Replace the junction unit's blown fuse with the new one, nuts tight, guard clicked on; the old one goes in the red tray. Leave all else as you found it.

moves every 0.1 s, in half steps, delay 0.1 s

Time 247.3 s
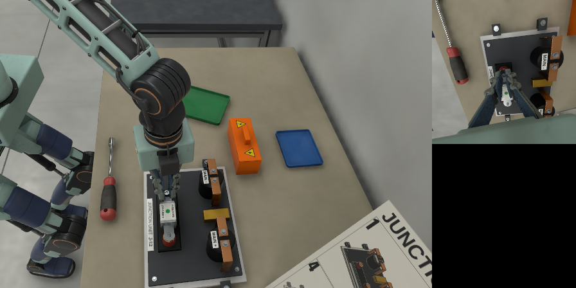C550 R491650343498600499599502510009e421544381

R500502500500606500500
R500502500500604500500
R500502500502606500500
R500502500502606500500
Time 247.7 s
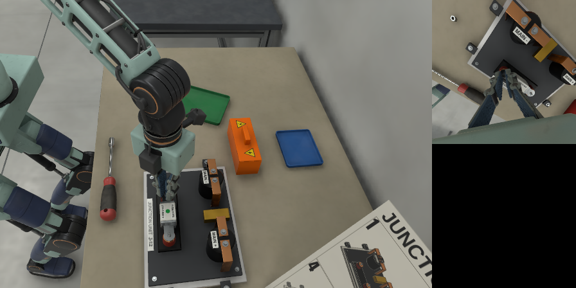C550 R491650343498600500582502443009e422544384

R502500500500606502500
R502500500500606502500e520506529
R502500500500606500500
R502500500500606500500
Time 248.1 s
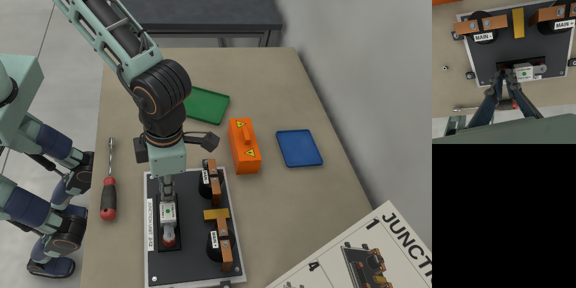C550 R491650343499600502507502400009e426545390

R500500500500606500500
R500500500500606500500
R500500500500604500500
R500500500500606500500
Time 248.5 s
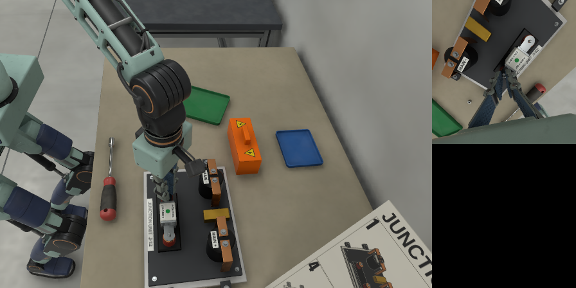C550 R491650343501600503441503419009e428546394

R500500500500606500500
R500500500500606500500
R500500500502606500500e522516528
R500500500502604500500
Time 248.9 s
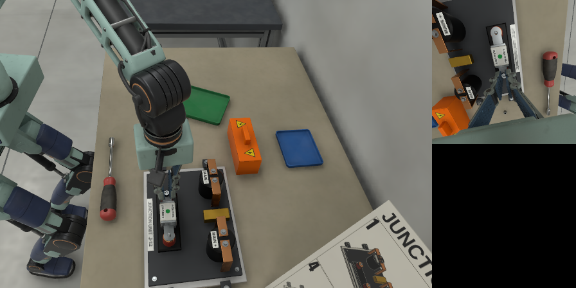C550 R491650342503600502400503496009e433549400

R500500500500606502500
R500500500500606502500
R500500500500606502500
R500500500500604502500
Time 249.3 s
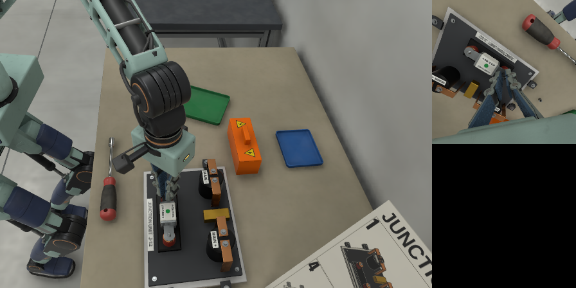C550 R491650342503600500421502561009e436551404

R500500500500608502500
R500500500500606500500
R500500500498604500500
R500500500500604502500e520528527
